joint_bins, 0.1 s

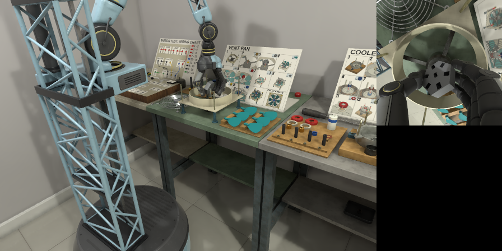R joints 21 30 -12 133 19 19 -16, 451 -245 904, -1 0 -100, 83 -56 -1, 50, tips 0 -38 176, 30 35 178, 0 35 178, -30 35 178. Torso joints 555. Camera -541 -923 1322, 68 58 -45, 61 -79 -8

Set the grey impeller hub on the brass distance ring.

129 129 129 128 128 127 128 87 128 128 128 128 128 128 128 128 128 128 128 128 128
